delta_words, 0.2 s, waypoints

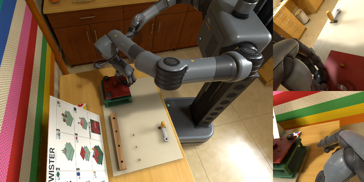R -50 712 728, 13 60 -79, -99 3 -13, 96, tips 17 -13 122, 29 106 123, 6 107 125, -18 107 121. L -45 712 523, 0 100 0, -92 0 38, 29, tips 16 -24 123, 26 -69 125, 6 -69 125, -14 -43 57. Base. Camera 827, 2 84 55, 100 -2 0

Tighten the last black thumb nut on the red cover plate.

R right 0 L right 0 tipaway 0 open 2t501501501i500501500m500500500r500501505 B500500500
